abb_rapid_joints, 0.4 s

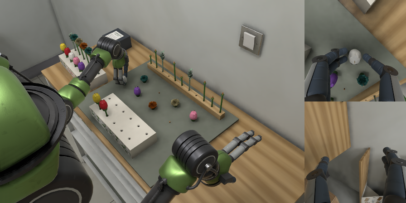R joints 4 -7 137 -3 -108 -4, 521 -258 234, 88 -6 -47, 47 5 88, 126, tips 0 -75 146, 12 74 147, -12 74 147. L joints 23 16 86 -9 -63 -167, 579 453 45, 0 0 -100, 82 58 0, 36, tips 0 27 145, 12 -26 146, -12 -26 146. Torso joints 704. Base. Camera 103 -487 909, 39 59 -70, 78 -62 -8
T_ROB_R: MoveAbsJ [4.2,-7.4,137.5,-3.0,-107.7,-4.4], vmax, fine, tool0;
T_ROB_R: g_MoveTo 126.1;
T_ROB_R: Set_thumb [0.0,-74.9,145.6];
T_ROB_R: Set_index [11.5,73.7,146.7];
T_ROB_R: Set_middle [-11.5,73.7,146.7];
T_ROB_L: MoveAbsJ [23.4,15.6,86.5,-8.6,-62.9,-166.9], vmax, fine, tool0;
T_ROB_L: g_MoveTo 36.0;
T_ROB_L: Set_thumb [0.0,26.9,145.3];
T_ROB_L: Set_index [11.5,-26.2,146.3];
T_ROB_L: Set_middle [-11.5,-26.2,146.2];
Set_torso [704.3];
Set_base [0.0,0.0,0.0];

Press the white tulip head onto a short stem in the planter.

T_ROB_R: Set_index [11.5,73.6,146.8];
T_ROB_R: Set_middle [-11.5,73.6,146.8];
T_ROB_L: MoveAbsJ [23.5,15.6,86.2,-8.6,-62.5,-167.0], vmax, fine, tool0;
T_ROB_L: g_MoveTo 22.2;
T_ROB_L: Set_thumb [0.0,18.5,145.3];
T_ROB_L: Set_index [11.5,-19.5,146.3];
T_ROB_L: Set_middle [-11.5,-19.5,146.1];
